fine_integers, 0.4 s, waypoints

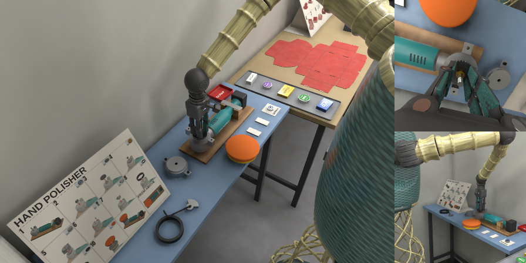R 673 -123 117, -1 0 -100, 0 100 0, 29. Base. Camera 162 527 929, 44 -55 -71, -80 -59 -4
67252,-12340,11701,37,-31363,-14,2878,0,0,0

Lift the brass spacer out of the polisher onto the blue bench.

67257,-12270,11554,20,-31380,2,2878,0,0,0
